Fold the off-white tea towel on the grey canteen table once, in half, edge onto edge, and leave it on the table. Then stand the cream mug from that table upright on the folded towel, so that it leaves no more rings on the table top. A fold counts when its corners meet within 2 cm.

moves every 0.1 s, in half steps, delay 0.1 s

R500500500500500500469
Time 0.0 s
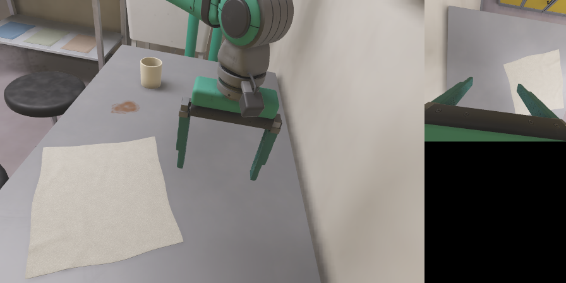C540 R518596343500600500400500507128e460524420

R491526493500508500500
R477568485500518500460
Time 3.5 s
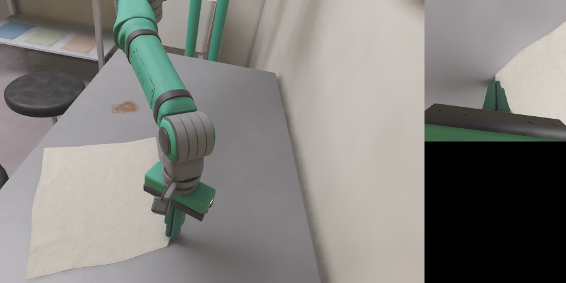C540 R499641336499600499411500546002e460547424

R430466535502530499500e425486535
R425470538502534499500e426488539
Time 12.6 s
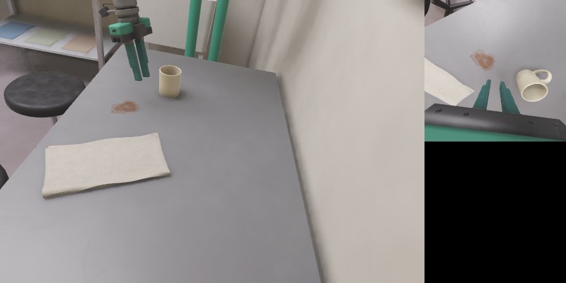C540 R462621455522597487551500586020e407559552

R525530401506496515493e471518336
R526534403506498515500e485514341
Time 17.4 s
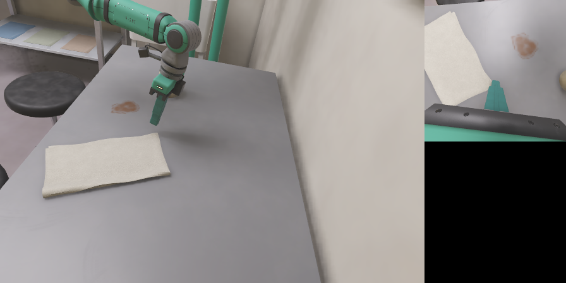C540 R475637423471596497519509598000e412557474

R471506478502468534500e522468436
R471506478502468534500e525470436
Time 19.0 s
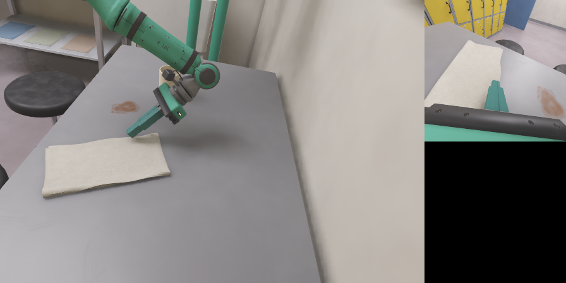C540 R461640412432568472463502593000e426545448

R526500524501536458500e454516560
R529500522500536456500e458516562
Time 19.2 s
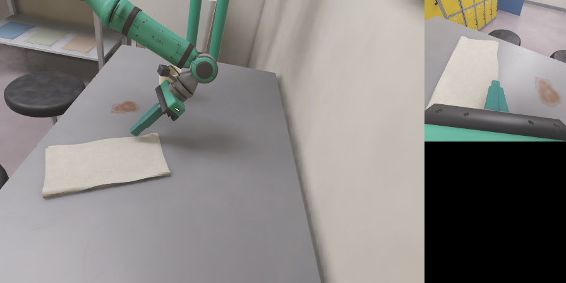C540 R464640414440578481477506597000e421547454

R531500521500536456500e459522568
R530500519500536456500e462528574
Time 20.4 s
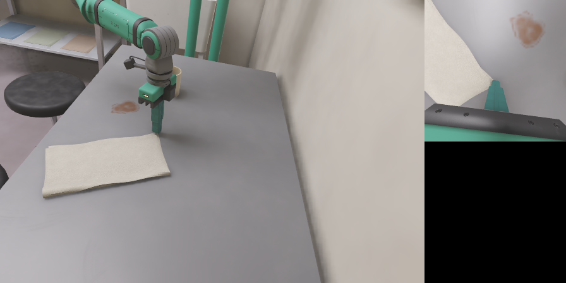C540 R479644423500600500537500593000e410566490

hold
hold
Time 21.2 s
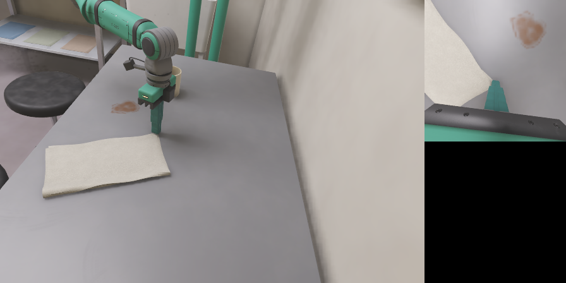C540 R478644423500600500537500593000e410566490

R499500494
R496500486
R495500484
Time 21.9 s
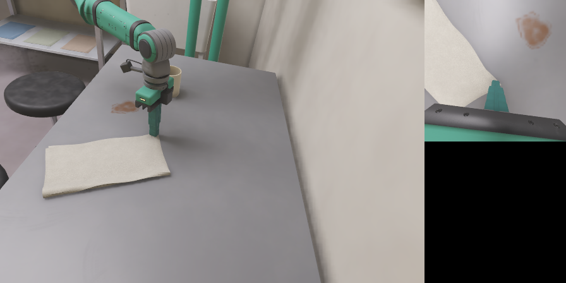C540 R477644419500600500537500593000e410565488

R501506497
hold
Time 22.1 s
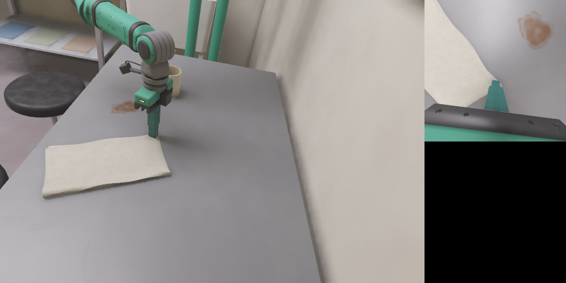C540 R477645419500600500537500593000e410566488

R500500500
R500486500
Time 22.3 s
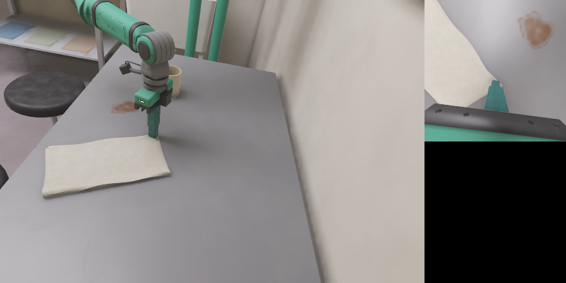C540 R477645419500600500537500593000e410566488

R501470502
R506464515
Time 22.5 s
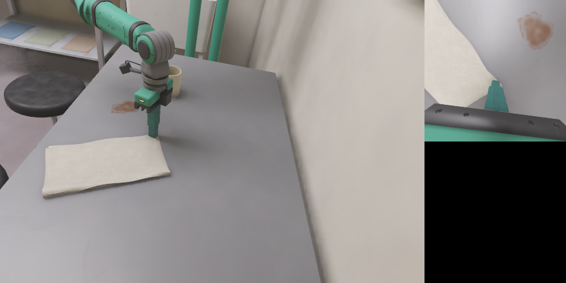C540 R477643419500600500537500593000e410565488

R512468528e490486511
R516472539e490490515
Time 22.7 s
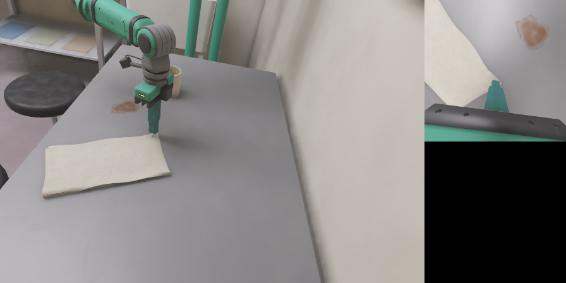C540 R478639421500600500537500593000e409563489

R517476541e493494516
R512486528e494498510
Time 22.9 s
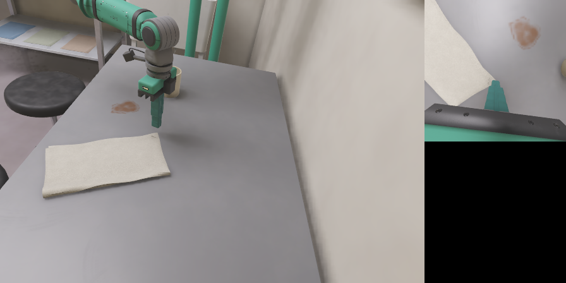C540 R480636425500600500537500593000e408563491

R504496511
hold
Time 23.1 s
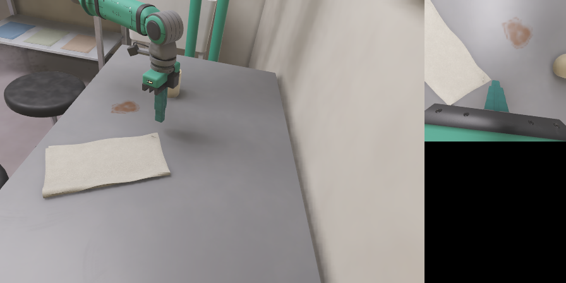C540 R480635427500600500537500593000e408563491

hold
hold
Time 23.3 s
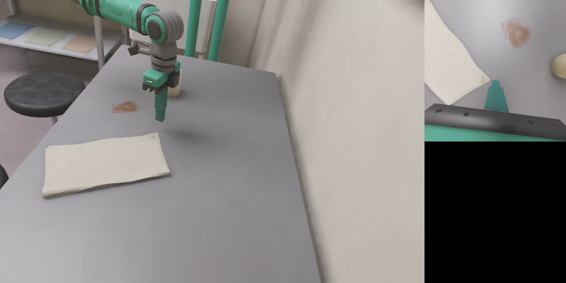C540 R480635428500600500537500593000e408563491

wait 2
R503500501
hold
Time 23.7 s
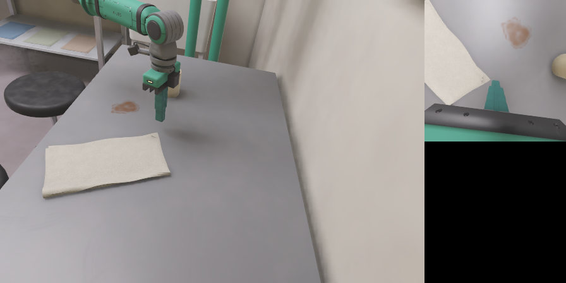C540 R481635428500600500537500593000e408563491

R502500499
hold
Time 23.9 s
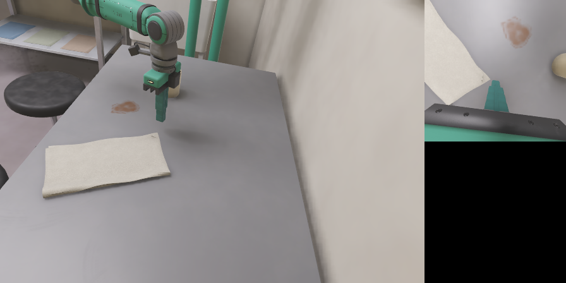C540 R481635427500600500537500593000e408563491

hold
R490504471500502500500
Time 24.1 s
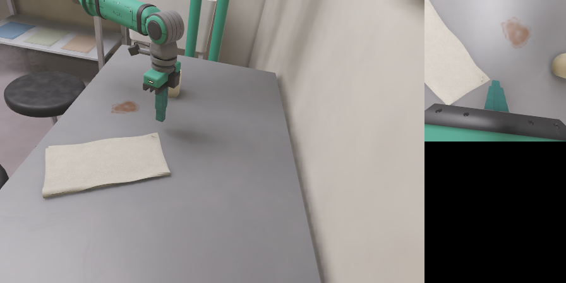C540 R481635428500600500537500593000e408563491

R480510442500504500500
R477514430500504500500e510496466
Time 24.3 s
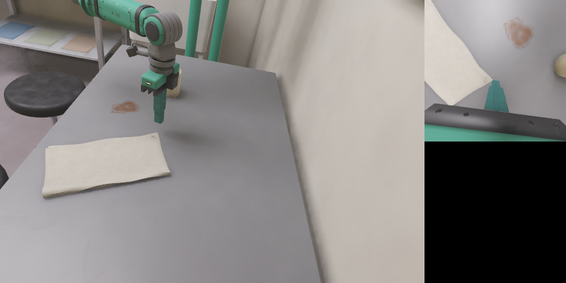C540 R479636422500600500539500592000e409563489

R478514436500504500500e509494469
R483518456e507500480
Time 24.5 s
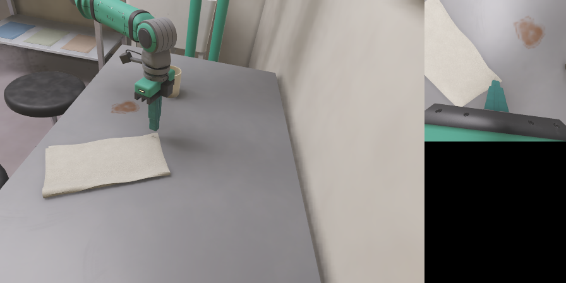C540 R476638415500600501540499592000e410562484

R490524476498502501500
R495528491
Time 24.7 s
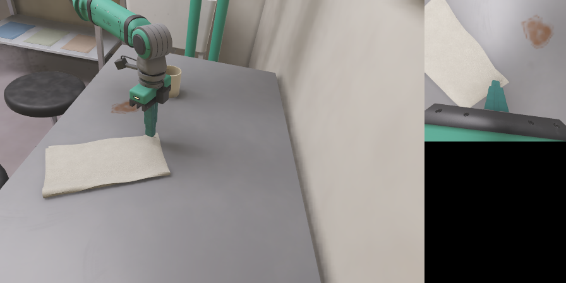C540 R475640412500600501541499591000e411563483

R500528500
R504518507
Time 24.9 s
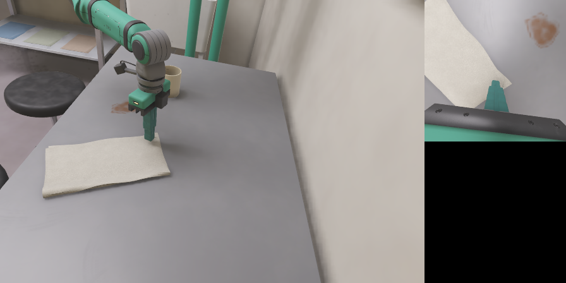C540 R475643412500600501541500591000e411565484

R506506510
R505498513
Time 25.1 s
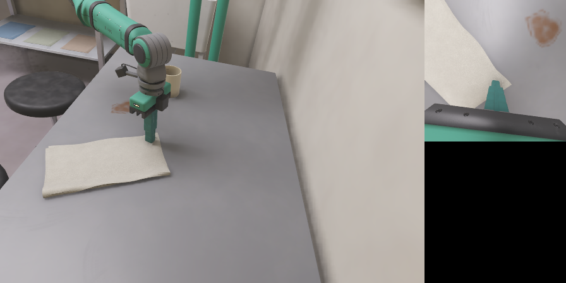C540 R476644413500600500541500591000e412566484

R505498513
R504498511
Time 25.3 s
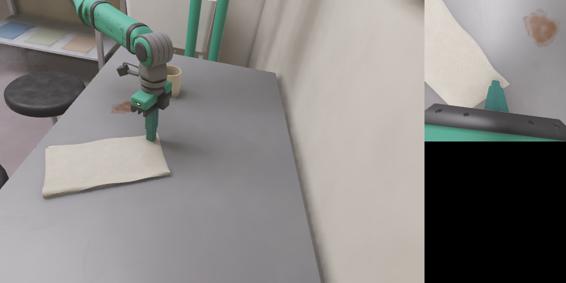C540 R476644414500600500541500591000e411566485

R503496510
R503496510
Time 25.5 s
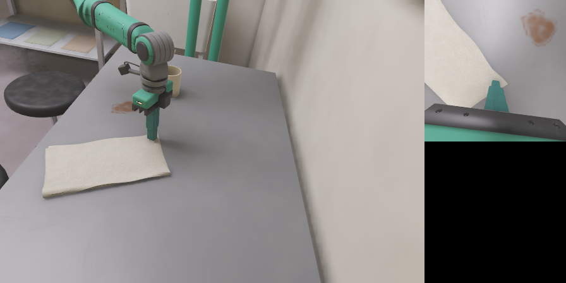C540 R477644415500600500541500591000e411566486

R503498510
R504500507
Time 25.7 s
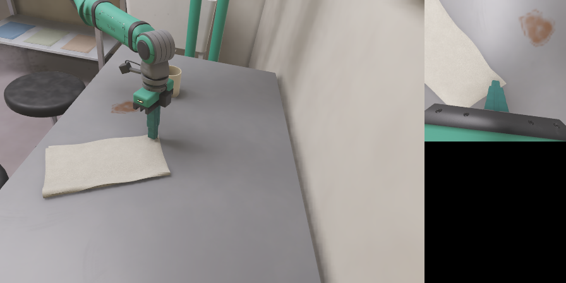C540 R477643416500600500541500591000e411566486

Re497494499
hold
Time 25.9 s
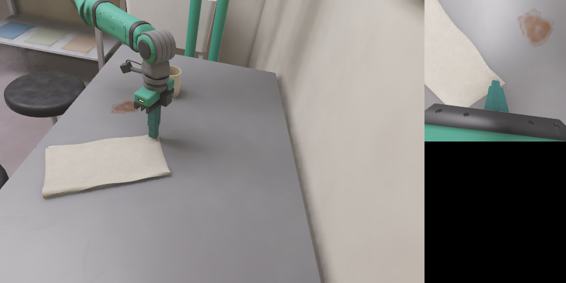C540 R477644417500600500541500591000e411566486

hold
hold
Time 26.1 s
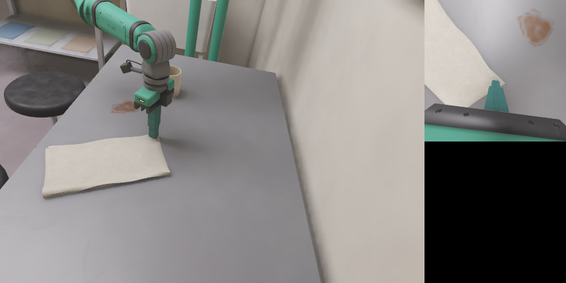C540 R477644417500600500541500591000e411565486

R502484508
R509470520
R519472540
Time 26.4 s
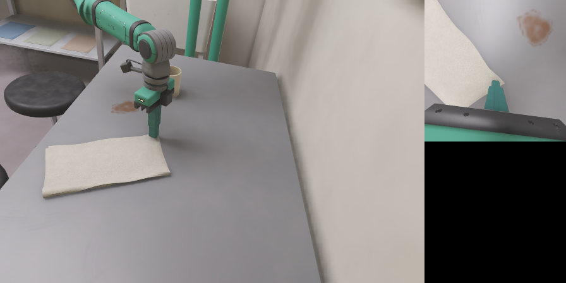C540 R478641418500600500541500591000e410565487

R525484555e493502523
R518492543e494502517
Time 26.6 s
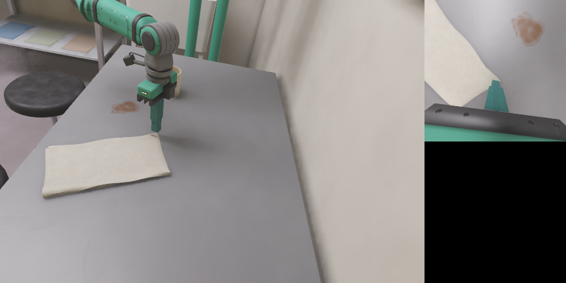C540 R480639423500600500541500591000e409565489

R507498517e498500508
hold
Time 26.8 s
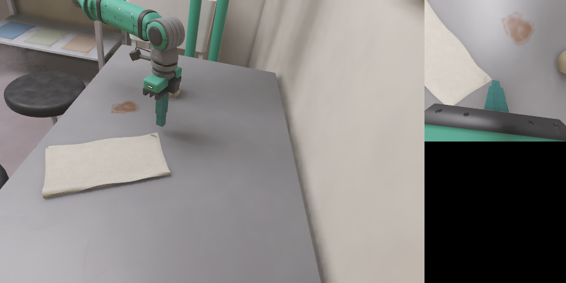C540 R482638427500600500541501591000e409565490

hold
hold
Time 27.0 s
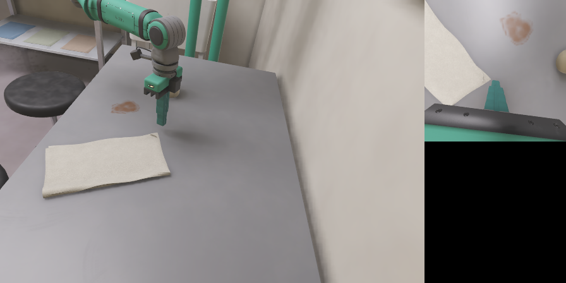C540 R482638427500600500541500591000e409565490

R485500467
R471502436
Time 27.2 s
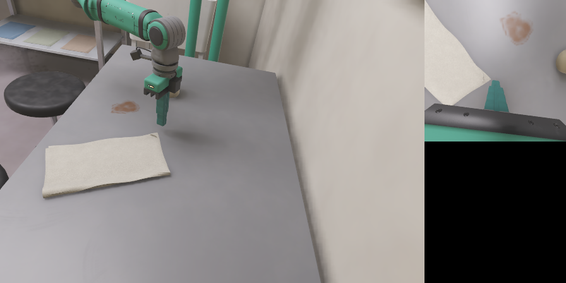C540 R482638426500600500541500591000e409565489

R470508429e505488469
R475514445e505492476
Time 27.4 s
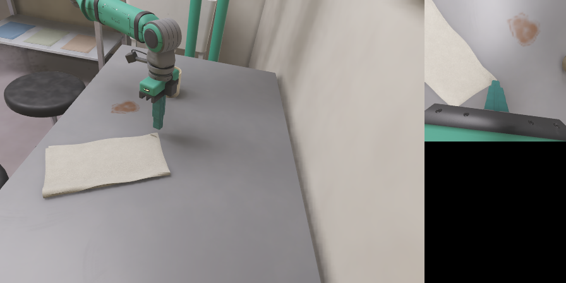C540 R478639418500600500541500591000e410564485

R485524467e506502490
R496530489
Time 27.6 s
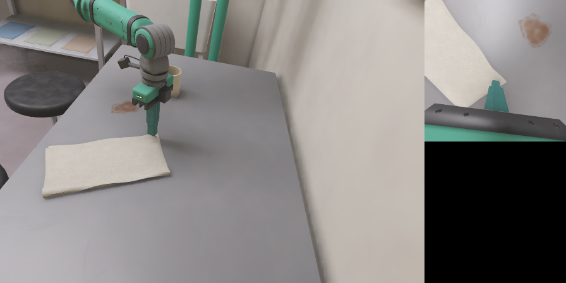C540 R476641413500600501541500591000e411564484

R502522503
R503508510
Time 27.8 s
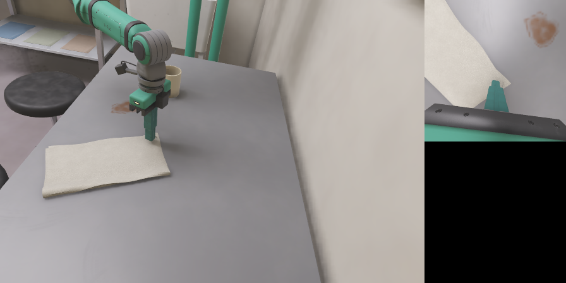C540 R476644412500600501541499591000e411565484

R504500511
R504498511
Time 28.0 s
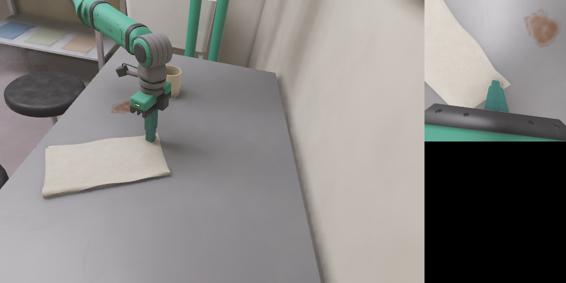C540 R476644413500600500541500591000e411566485

R506496510
R506496510
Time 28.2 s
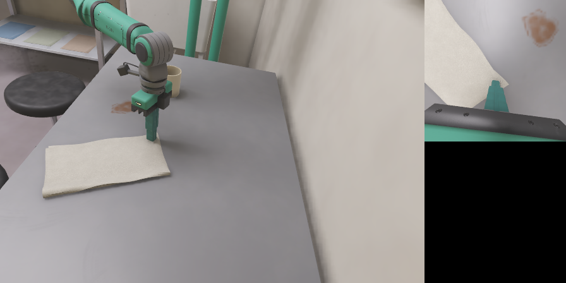C540 R476644415500600500541500591000e411566486

R504498511
R505500513
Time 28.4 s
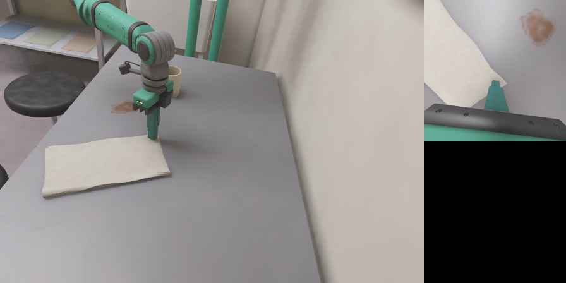C540 R477644416500600500541500591000e411566486

R506500515
R506500515
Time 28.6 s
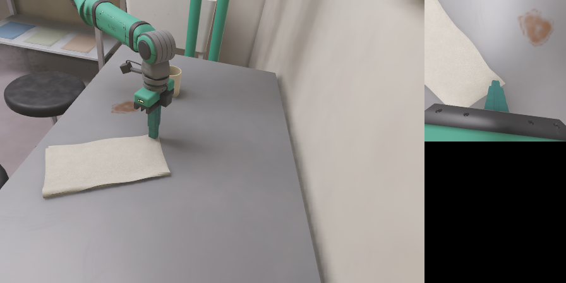C540 R478644417500600500541500591000e411566487

hold
hold
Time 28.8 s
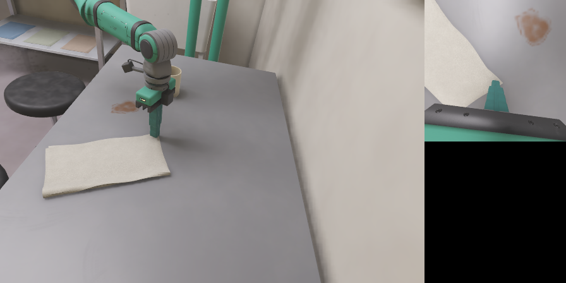C540 R478644419500600500541500591000e411567488

R499504498
R498506497
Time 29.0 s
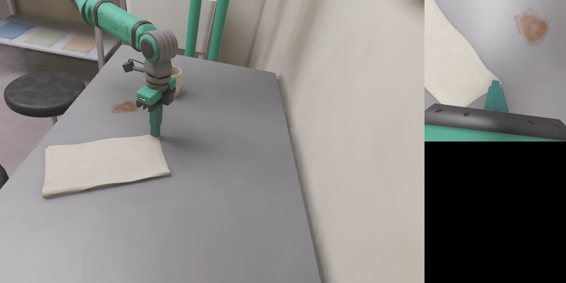C540 R478644419500600500541500591000e411567488

R500508496
R501508497
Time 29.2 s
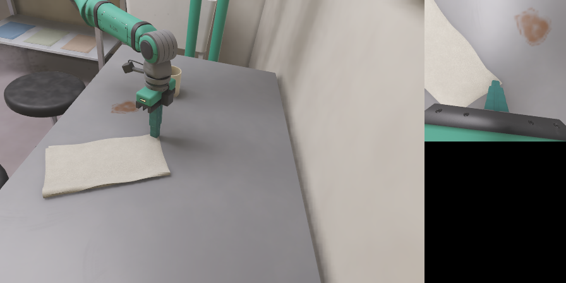C540 R478645418500600500541500591000e411567487

R500506500e498496501
hold
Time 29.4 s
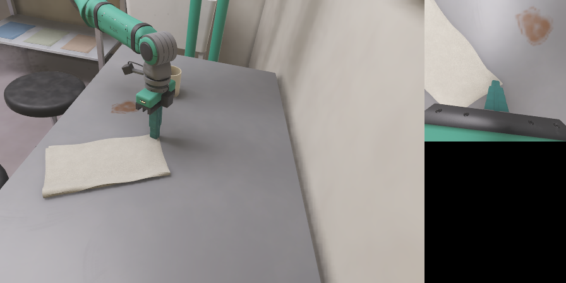C540 R478645418500600500541500591000e411567487

hold
R500502500
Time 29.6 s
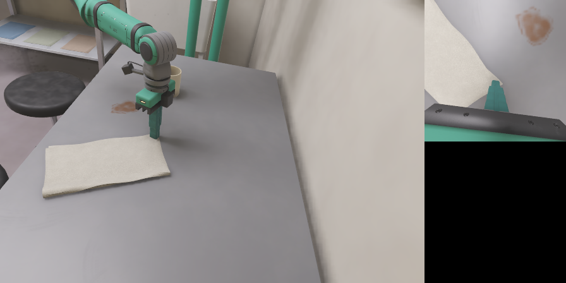C540 R478645418500600500541500591000e411567487

R501486502
R502468503
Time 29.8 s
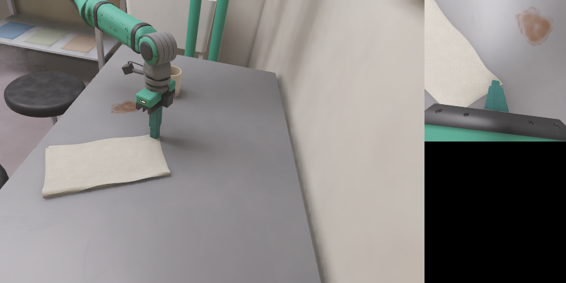C540 R478645418500600500541500591000e411566487

R506464518
R514470531
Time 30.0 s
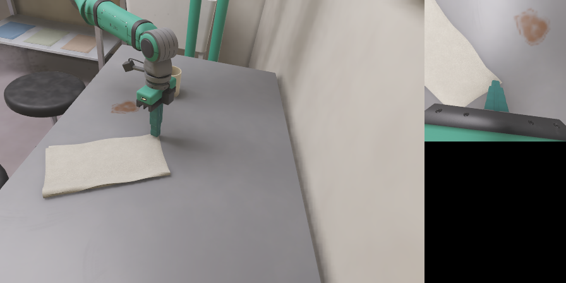C540 R478641419500600500541500591000e410565488

R519478544e491494517
R520482546e491496517
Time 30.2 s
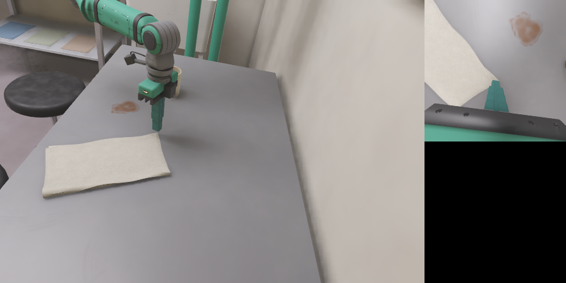C540 R480638423500600500541500591000e409565489

R514490531e495498512
R510496513
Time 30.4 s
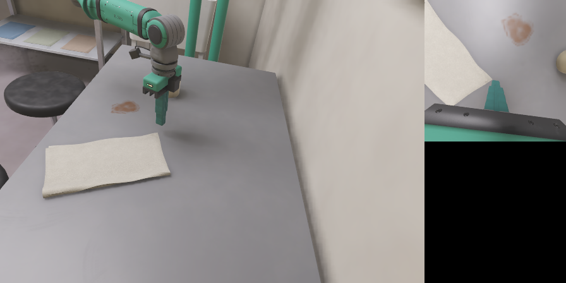C540 R482636428500600500541501591000e409564491

hold
R500500500
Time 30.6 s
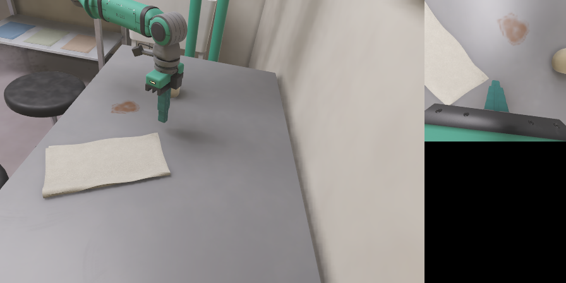C540 R483636428500600500541500591000e409565491

hold
hold
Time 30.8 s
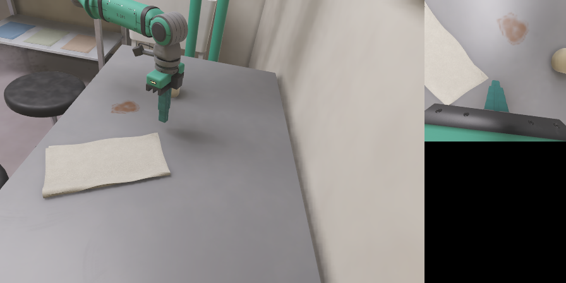C540 R483636428500600500541500591000e409564491

R501466502500500500538
R501434506501496497540
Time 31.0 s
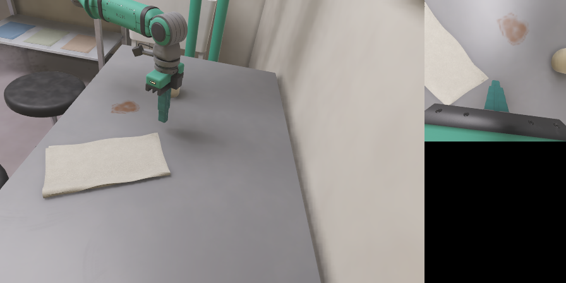C540 R483636428500600500541500591000e409564490

R501430518505478492540e481458500
R501446530509460488537e478452506
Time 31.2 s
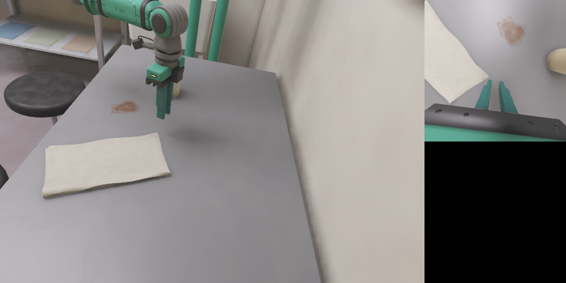C540 R483627429501600500538499592046e407559490

R504456537512450486500
R504462542511446484517
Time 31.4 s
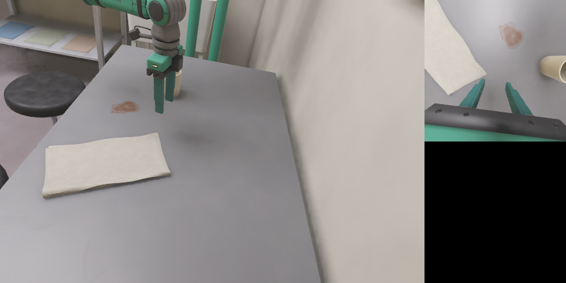C540 R483622433505600505522494597074e404555492

R505470544511446484500
R504476546513446483511
